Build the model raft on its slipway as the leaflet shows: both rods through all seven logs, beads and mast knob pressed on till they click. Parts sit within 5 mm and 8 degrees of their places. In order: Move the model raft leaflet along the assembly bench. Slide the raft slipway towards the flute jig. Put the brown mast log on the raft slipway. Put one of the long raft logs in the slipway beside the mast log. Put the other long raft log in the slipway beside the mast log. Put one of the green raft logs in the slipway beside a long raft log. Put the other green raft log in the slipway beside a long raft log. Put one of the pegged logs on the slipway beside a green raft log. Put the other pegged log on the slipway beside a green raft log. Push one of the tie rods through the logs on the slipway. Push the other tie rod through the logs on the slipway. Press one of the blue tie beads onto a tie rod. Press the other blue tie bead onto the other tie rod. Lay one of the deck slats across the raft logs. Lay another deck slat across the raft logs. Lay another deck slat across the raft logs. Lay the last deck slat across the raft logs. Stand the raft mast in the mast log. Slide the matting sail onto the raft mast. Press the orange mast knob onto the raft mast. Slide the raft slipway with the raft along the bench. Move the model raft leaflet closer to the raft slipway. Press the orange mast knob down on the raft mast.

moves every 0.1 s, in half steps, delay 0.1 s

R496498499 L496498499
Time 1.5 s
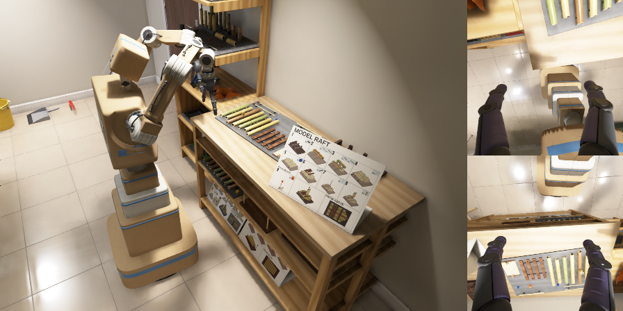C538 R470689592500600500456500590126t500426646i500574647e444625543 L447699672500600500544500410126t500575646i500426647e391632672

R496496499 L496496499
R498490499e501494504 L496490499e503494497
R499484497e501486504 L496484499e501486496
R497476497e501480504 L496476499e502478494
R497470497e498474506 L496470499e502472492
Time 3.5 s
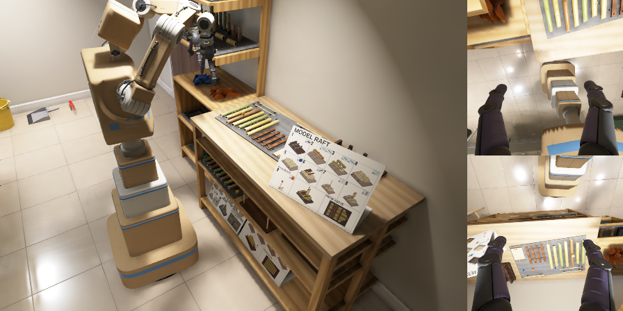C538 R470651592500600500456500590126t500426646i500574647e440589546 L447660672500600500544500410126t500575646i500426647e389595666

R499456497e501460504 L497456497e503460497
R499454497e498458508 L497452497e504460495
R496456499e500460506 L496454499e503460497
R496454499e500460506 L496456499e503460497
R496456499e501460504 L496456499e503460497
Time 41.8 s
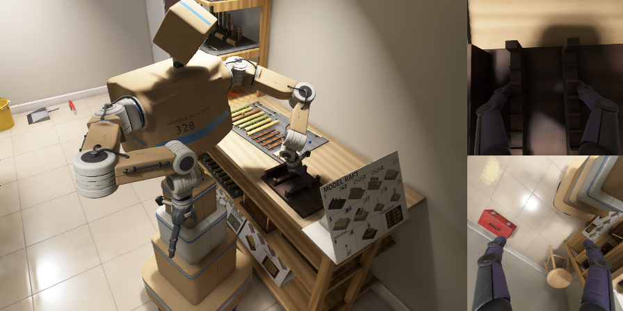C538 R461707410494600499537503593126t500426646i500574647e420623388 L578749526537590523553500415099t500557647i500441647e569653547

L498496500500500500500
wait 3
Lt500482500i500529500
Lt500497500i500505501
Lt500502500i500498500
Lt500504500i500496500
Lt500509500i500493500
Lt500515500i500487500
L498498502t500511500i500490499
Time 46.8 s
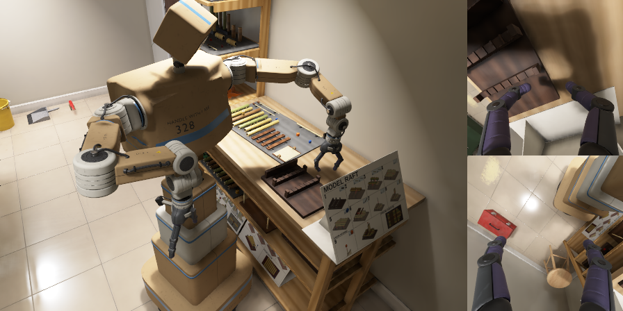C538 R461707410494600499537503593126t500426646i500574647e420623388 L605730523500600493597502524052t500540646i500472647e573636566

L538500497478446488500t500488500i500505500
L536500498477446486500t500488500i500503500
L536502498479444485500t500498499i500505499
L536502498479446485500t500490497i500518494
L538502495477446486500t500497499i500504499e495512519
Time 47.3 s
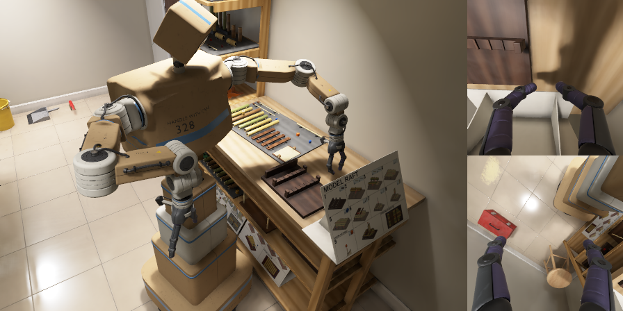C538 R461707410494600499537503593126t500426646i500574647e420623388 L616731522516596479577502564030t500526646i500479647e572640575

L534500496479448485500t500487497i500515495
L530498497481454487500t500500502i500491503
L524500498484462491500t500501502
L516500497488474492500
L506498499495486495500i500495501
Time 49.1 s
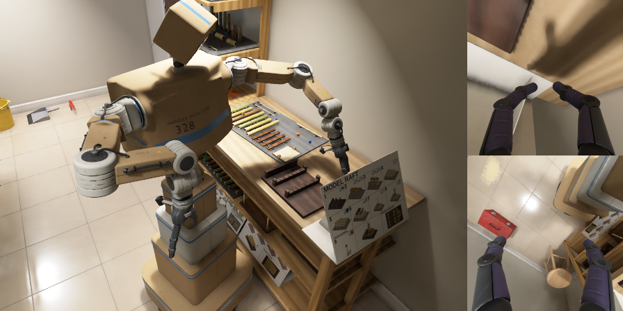C538 R461707410494600499537503593126t500426646i500574647e420623388 L627732521540588475537510593025t500521646i500480646e570644580

B495497528
B492495542
B490493554
B489493562
B488492569
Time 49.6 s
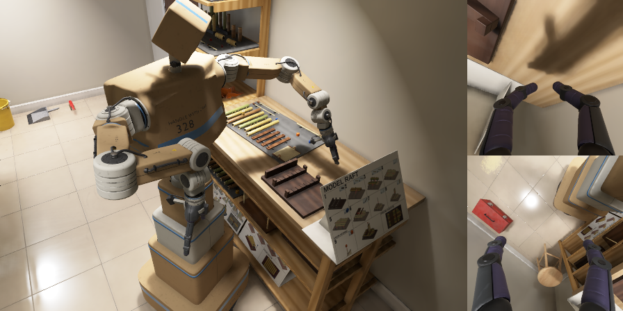C538 R473707414495600498521503598126t500426646i500574647e436623386 L618732551544588481521510597025t500521646i500479646e553644599

B487491574
B487491575
B488492571
B489493563
B490494555
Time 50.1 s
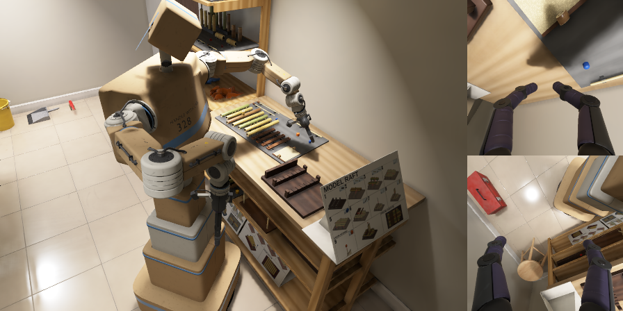C538 R490707425495600497495503600126t500426646i500574647e462623388 L595732594547588493495510599025t500521646i500479646e520644624

B492495542
B495497528
B497498515
B499500509
B501503517
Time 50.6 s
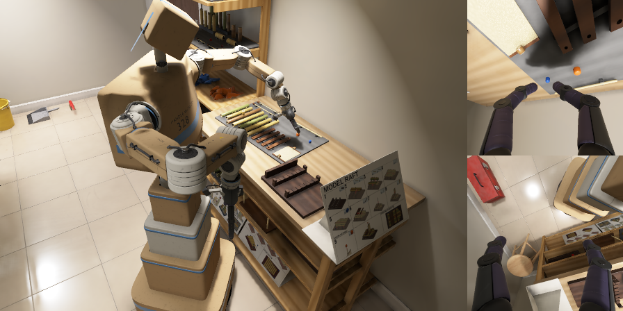C538 R496707430495600497486503599126t500426646i500574647e472623390 L584732609548588498485510598025t500521646i500479646e506644631

L497496501 B501505531
B501506544
B502508556
B503509565
B502510571
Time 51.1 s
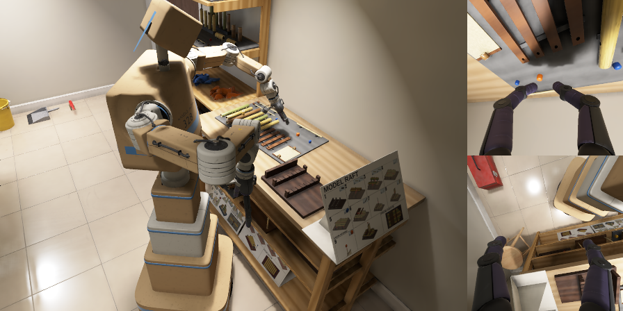C538 R509707443496600496471503596126t500426646i500574647e488623399 L569732633547588505471510595025t500521646i500479646e492644642

B502511574
B502511573
B502510569
R497498497 B502509564
B502508553
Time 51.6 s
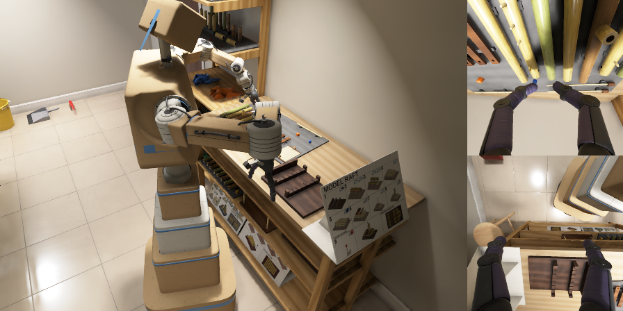C538 R527707471497600495447503585126t500426646i500574647e518623422 L535732670544588517447510584025t500521646i500479646e458644658

B501506540
B501504527
B500502512
hold
hold
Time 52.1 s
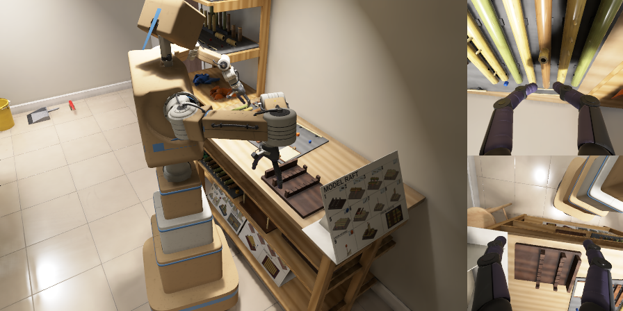C538 R532707483498600495438503579126t500426646i500574647e531623437 L519732682542588522438510578025t500521646i500479646e440644662

hold
hold
L500520497
L502542493
L501552492502502499500
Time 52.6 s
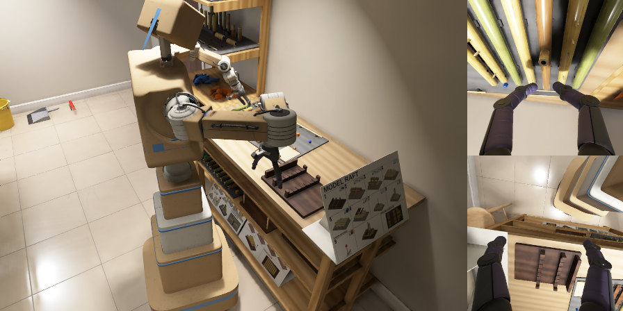C538 R532707483498600495438503579126t500426646i500574647e531623437 L519736682542588522438510578025t500521646i500479646e441645662

L501550494
L501542494
L499532496
L497528497
L499524498
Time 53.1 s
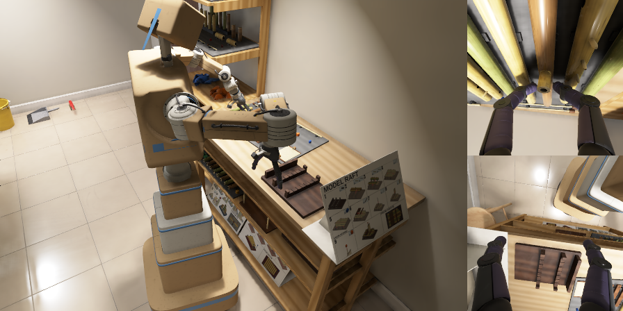C538 R532707483498600495438503579126t500426646i500574647e531623437 L520749681543588522439510579025t500521646i500479646e445653658

L497514497
hold
hold
L497498497500500500500
Lt500495500i500504501
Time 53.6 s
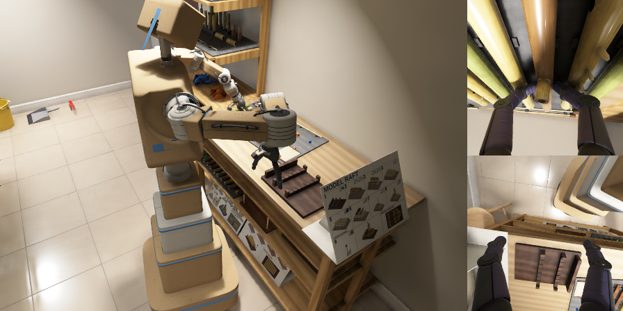C538 R532707483498600495438503579126t500426646i500574647e531623437 L520751681543588522439510579024t500521646i500480646e446654658

hold
Lt500494500i500504500
Lt500494497i500510496
Lt500482492i500527487
Lt500472484i500540475
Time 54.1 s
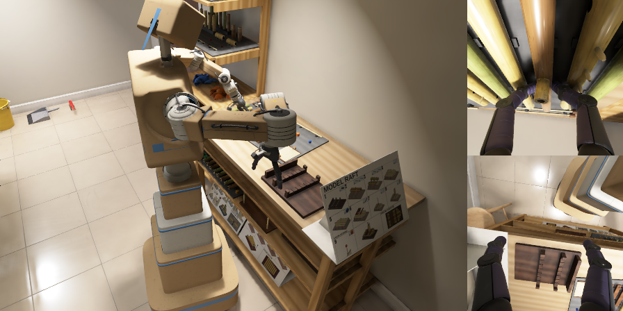C538 R532707483498600495438503579126t500426646i500574647e531623437 L520751681543588522439510579020t500518646i500482647e446654658

Lt500476488i500534481
Lt500476488i500534481
Lt500482492i500527487
Lt500485494i500522491
Lt500482492i500526487
Lt500483492i500525488
L499496498t500486494i500520491
L500486497t500483493i500524489
L500472497t500486495i500520492
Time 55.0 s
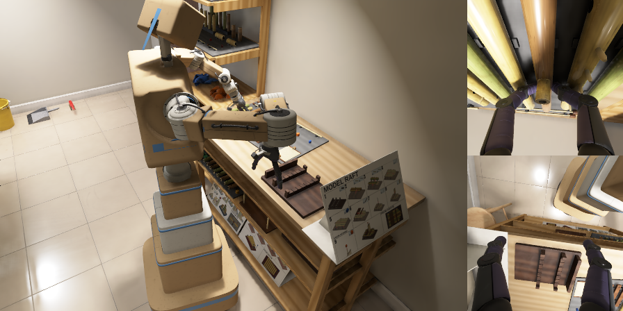C538 R532707483498600495438503579126t500426646i500574647e531623437 L520751681543588522439510579018t500518646i500483646e446654658

L500456497
L499444498
L499426498t500486494
L497414497t500484493i500522490
L499424496t500481491i500526487e495460509
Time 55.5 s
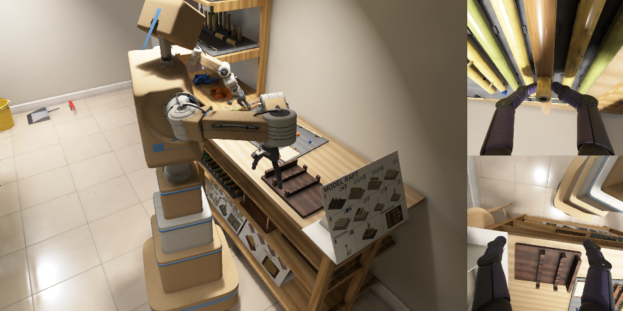C538 R532707483498600495438503579126t500426646i500574647e531623437 L520737681543587522439510579018t500518646i500483646e441646662

L499442498t500478490i500531484
L499466498t500479490i500529485
Lt500486494i500521491
Lt500487495i500520492
hold
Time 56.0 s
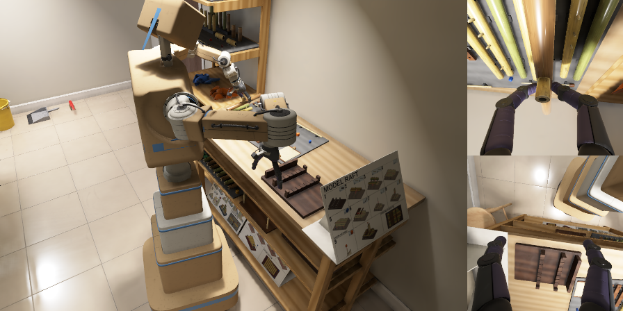C538 R532707483498600495438503579126t500426646i500574647e531623437 L520727681543588522439510579018t500517646i500483646e439641663

L500496494500502500500
L507496484500512500500
L516498469500526500500
L525498453500540500500
L531498440500552500500
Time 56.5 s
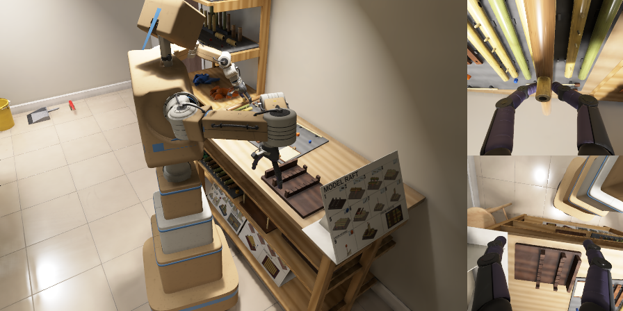C538 R532707483498600495438503579126t500426646i500574647e531623437 L522727677545588518447510584018t500518646i500483646e440641663

L532498439500554500500
L531498440500552500500
L525498453500540500500
L519496466500528500500
L507496481499516498500
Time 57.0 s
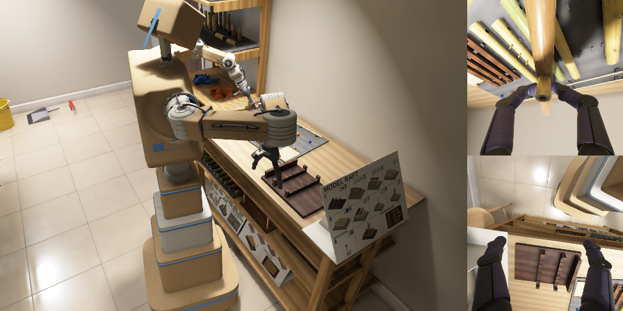C538 R532707483498600495438503579126t500426646i500574647e531623437 L531728661548588495491510599018t500518646i500483646e448642660

hold
hold
hold
hold
hold
hold
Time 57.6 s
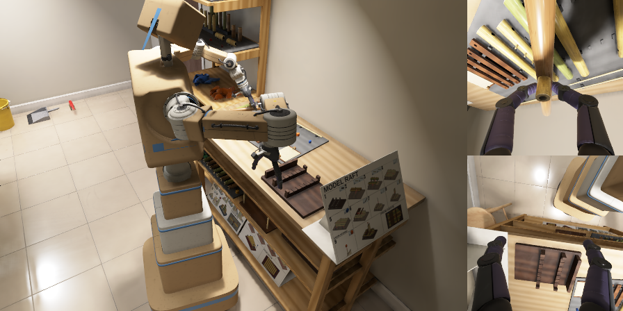C538 R532707483498600495438503579126t500426646i500574647e531623437 L531728660548587493495511599018t500518646i500483646e447642660

hold
L497498500
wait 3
B500500499
B499500492
B497500482
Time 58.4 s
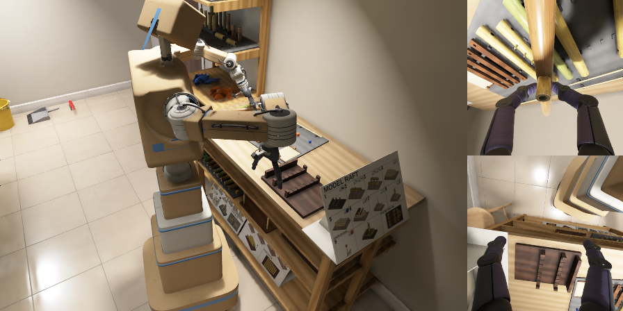C538 R531707482498600495439503579126t500426646i500574647e530623436 L533728660548587492496511599018t500518646i500483646e449642660

B495500473
B494500464
B493500455
B492500447
B491500440
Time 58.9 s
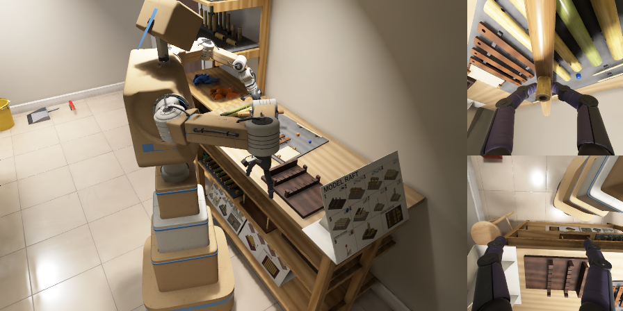C538 R521707468497600495451503587126t500426646i500574647e512623422 L548728643546587485511511599018t500518646i500483646e465642656

B490500434
B489500428
B488500424
B487500422
B487500418
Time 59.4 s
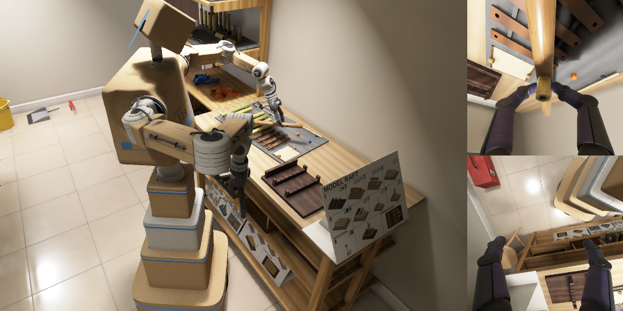C538 R499707448496600496474503596126t500426646i500574647e485623407 L568728611541587475534511593018t500518646i500483646e487642645

B487500418
B487500418
B487500419
B488500422
B489500426
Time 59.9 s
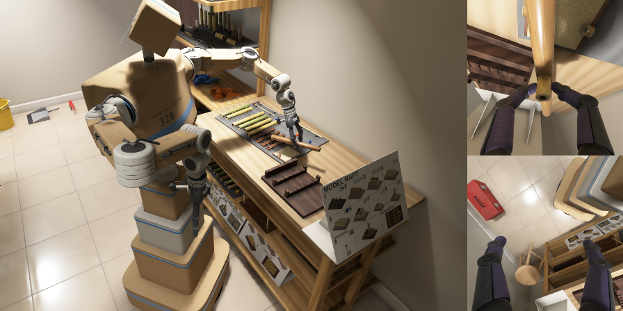C538 R466707430495600498504503600126t500426646i500574647e440623396 L581728566532588464561511579018t500518646i500483646e514642623

B489500431
L498496500 B489500435
B491500441
B492500448
B493500457
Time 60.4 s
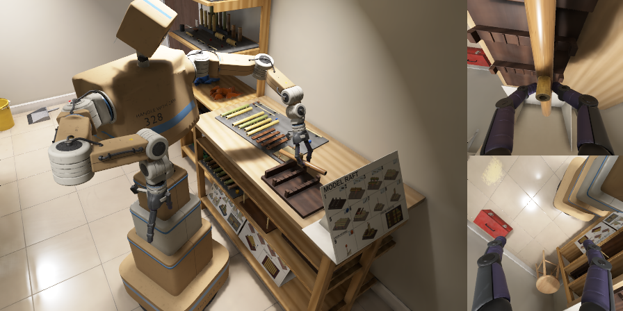C538 R437707425495600499528503596126t500426646i500574647e402623398 L581728528522587457578511562018t500518646i500483646e531642599

B495500467
B496500475
B498500485
hold
hold
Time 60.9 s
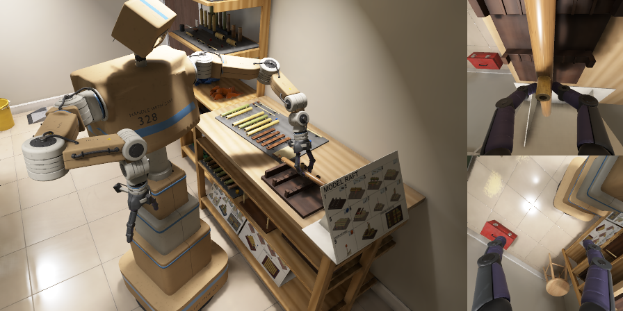C538 R425707424494600499537503593126t500426646i500574647e385623402 L579728513518588455584511554018t500518646i500483646e536642586

hold
hold
L496498501
L497514496506500499500
L499532494514502500500
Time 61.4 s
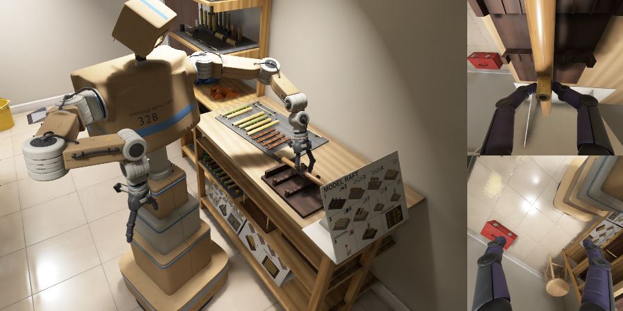C538 R426707424494600499537503593126t500426646i500574647e385623402 L579728514518588455583510554018t500518646i500483646e536642586

L499540494514502500500
L497540494512502498500t500484493i500522490
L498536498t500485494i500521491
L496530501504500499500t500484493i500522490
L496520501t500486494i500520491
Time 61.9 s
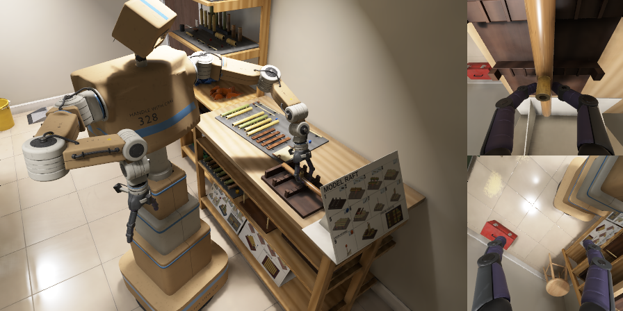C538 R426707424494600499537503593126t500426646i500574647e385623402 L579740513518591464584505553018t500518646i500483646e536647576

L498512500
L498504500
hold
hold
hold
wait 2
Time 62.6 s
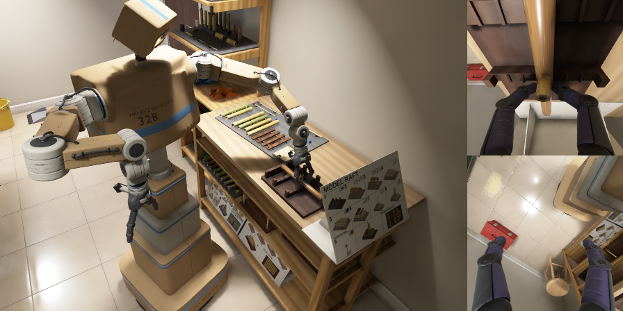C538 R426707424494600499537503593126t500426646i500574647e385623402 L579743512518592464584505553018t500518646i500483646e536649574

L496494499
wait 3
Lt500493497i500510496
Lt500501500i500501500
Lt500502500i500498500
Lt500504500i500496500
Li500496500
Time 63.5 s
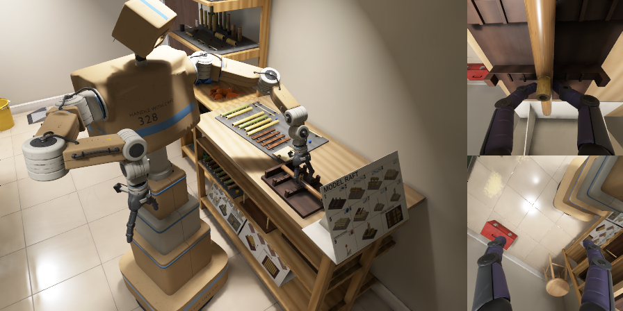C538 R426707424494600499537503593126t500426646i500574647e385623402 L579742512518592464584505554023t500521646i500481646e536649574

hold
Lt500502500i500498500
hold
Li500499500
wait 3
L496490501
L494478501
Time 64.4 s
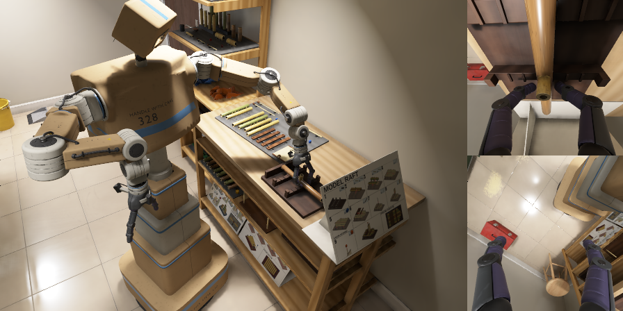C538 R426707424494600499537503593126t500426646i500574647e385623402 L579742512518592464584505553030t500524646i500477646e536649574

L494468501
L494462501
L494452503
L496436501
L498418500
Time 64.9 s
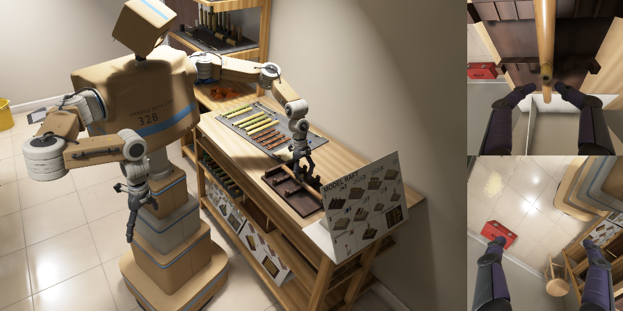C538 R426707424494600499537503593126t500426646i500574647e385623402 L578733512518592464584504554030t500524646i500477646e537644578

L498402500
L500400498498490500500
L503412493496474501500e500458502
L506438489494458499500
L510468486494448499500
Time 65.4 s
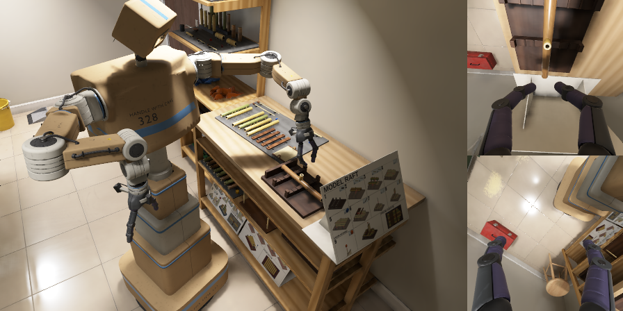C538 R426707424494600499537503593126t500426646i500574647e385623402 L579709511523591464577506564030t500524646i500477646e537633583

L510490486492446499500
L510498488491450497500
L508496488493456497500
L505496491496468499500
L501498496498480498500
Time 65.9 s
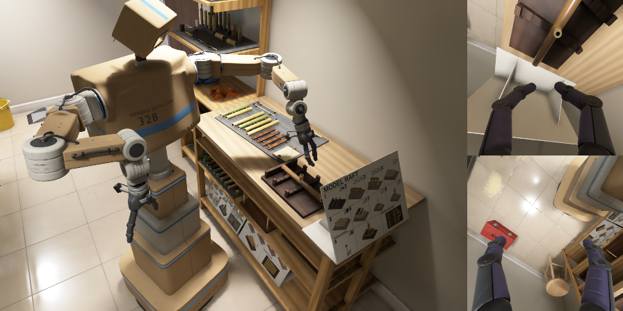C538 R426707424494600499537503593126t500426646i500574647e385623402 L583707508538588473542510590030t500524646i500477646e538633578

hold
hold
hold
L498496500 B500500501
B500500508
B499499518
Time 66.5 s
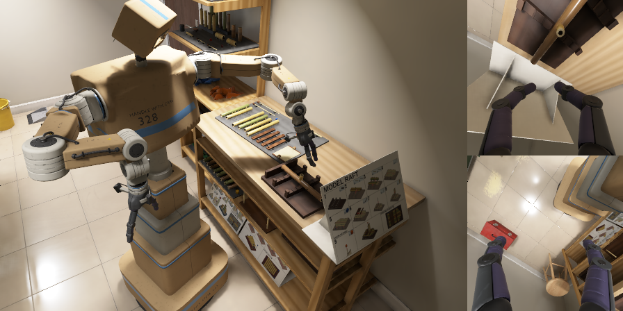C538 R427707424494600499536503593126t500426646i500574647e386623402 L584707509541588475535510593030t500524646i500477646e537634577

B499499527
B499499536
B498499545
B498499554
B498498559
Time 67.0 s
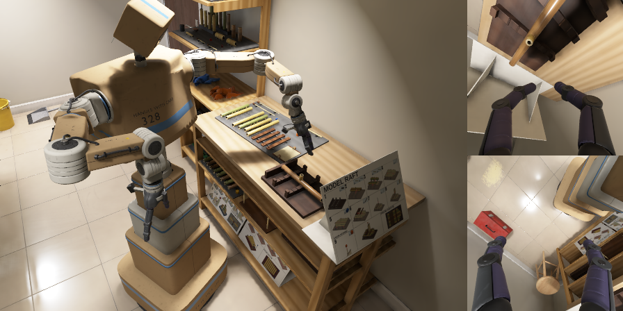C538 R441707427494600499522503597126t500426646i500574647e404623399 L584707534544588481522510597030t500524646i500477646e528634594

B497498567
B497498571
B497498576
B497498578
B497497581
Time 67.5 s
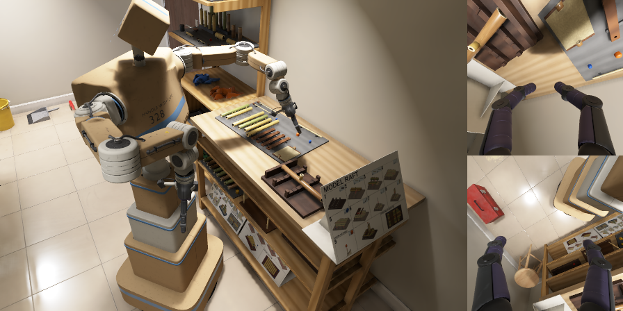C538 R462707437495600497498503600126t500426646i500574647e430623400 L575707575547588492498510599030t500524646i500477646e510634617

B497497582
B497498582
B497498581
B498497577
B498497574
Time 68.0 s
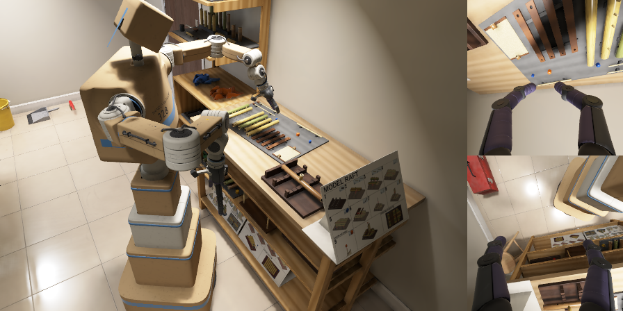C538 R487707458496600496466503594126t500426646i500574647e472623414 L549708625547588507466511593030t500524646i500477646e470634645

B497498571
B497499564
B498498558
B498498550
B498499542
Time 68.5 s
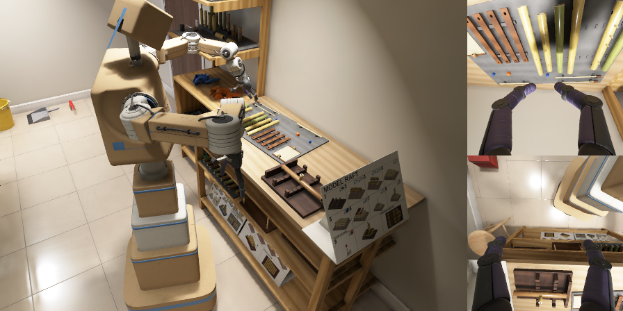C538 R500707476497600495445503584126t500426646i500574647e495623430 L522708653544588518445511583030t500524646i500477646e440634655

B499499533
B500499523
B500500514
hold
hold
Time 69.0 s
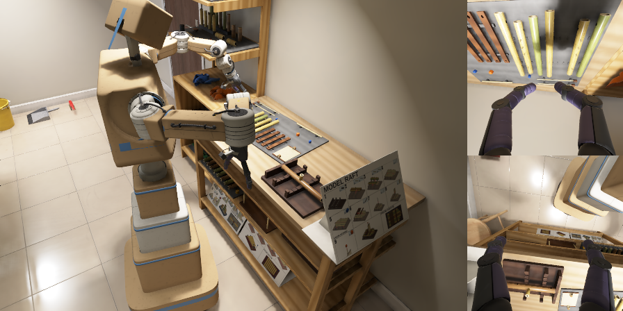C538 R503707483498600495439503579126t500426646i500574647e502623437 L512708662543588522439511578030t500524646i500477646e430634657

hold
L497514497i500501500
L497534497t500492498i500512497
L499556496t500497500i500502500
L499568496t500489497i500516495
